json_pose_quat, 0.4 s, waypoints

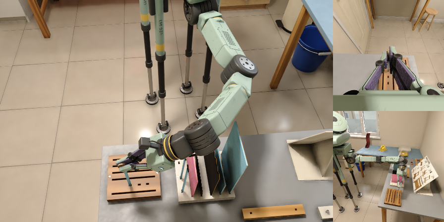R 758 -468 185, -26 -78 -57, -96 28 5, 3. Base. Camera 1125 -472 924, -55 19 -81, 35 94 -1
{"arm": {"position": [0.758, -0.468, 0.185], "rotation": [0.383, 0.542, -0.702, 0.258], "gripper": 0.003}, "base": [0.000, 0.000, 0.000]}

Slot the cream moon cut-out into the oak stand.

{"arm": {"position": [0.758, -0.468, 0.183], "rotation": [0.382, 0.545, -0.700, 0.260], "gripper": 0.000}}
